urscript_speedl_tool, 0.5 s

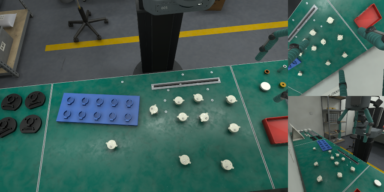R 340 416 238, 0 100 0, 100 0 10, 128. Base. Camera 1528, -4 91 41, 100 4 0

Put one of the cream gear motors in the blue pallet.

speedl(in_tool([0.000, 0.000, 0.000, 0.00, 0.00, 0.00]), a=5)
rq_move(0)
set_base([-0.002, 0.040, 0.000])
